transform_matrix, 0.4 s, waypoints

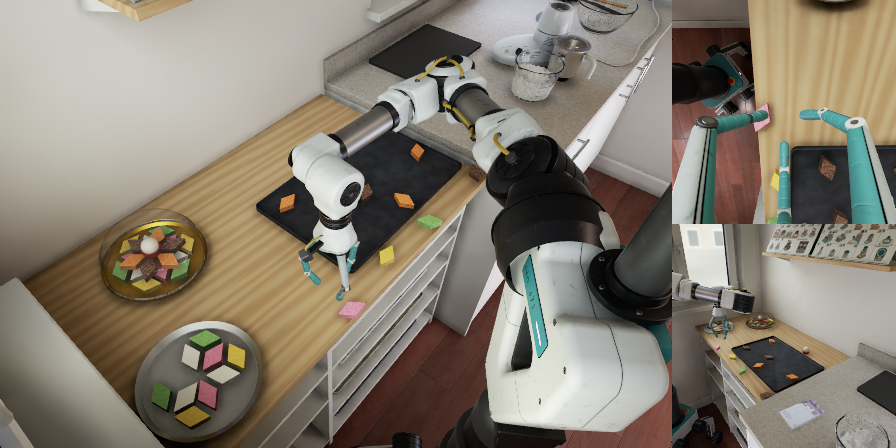R 318 -277 77, 1 1 -100, 44 -90 -1, 56, tips 0 -34 200, 30 17 200, -29 18 200. Base. Camera 243 302 915, 8 -66 -74, -99 -12 0
matrix: 0.898 0.440 0.013 0.318 0.440 -0.898 0.012 -0.277 0.017 -0.005 -1.000 0.077; gripper: 0.056; thumb: 0.000 -0.034 0.200; index: 0.030 0.017 0.200; middle: -0.029 0.018 0.200
base: 0.000 0.000 0.000

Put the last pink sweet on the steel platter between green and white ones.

matrix: 0.848 0.531 0.002 0.275 0.531 -0.848 0.001 -0.254 0.002 0.000 -1.000 0.042; middle: -0.030 0.018 0.200
